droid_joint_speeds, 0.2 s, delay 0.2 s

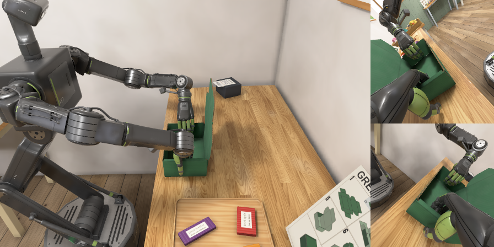R joints 92 29 -124 56 -26 60 86, 561 -179 843, 0 0 -100, -8 100 0, 42, tips 15 18 125, 21 75 125, 4 75 125, -13 76 122, -28 77 110. L joints 58 18 -48 61 81 -80 -62, 561 75 841, 0 0 -100, -1 100 0, 41, tips 15 -19 124, 21 -75 125, 3 -75 125, -13 -76 121, -27 -78 109. Torso joints 401. Base. Camera 631 -943 1543, -5 84 -55, 100 3 -5

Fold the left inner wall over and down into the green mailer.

[-0.17, 0.10, 0.21, -0.13, 0.19, 0.11, -0.20, 0.57, 0.000, 0.000, 0.000, 0.000, 0.000, 0.000, 0.000, 0.000, 0.000, 0.000, 0.000, 0.000, 0.000, 0.000, 0.000, -0.08, 0.00, 0.17, -0.10, 0.19, 0.05, -0.24, 0.57, 0.000, 0.000, 0.000, 0.000, 0.000, 0.000, 0.000, 0.000, 0.000, 0.000, 0.000, 0.000, 0.000, 0.000, 0.000, 0.000, 0.000, 0.000, 0.00]
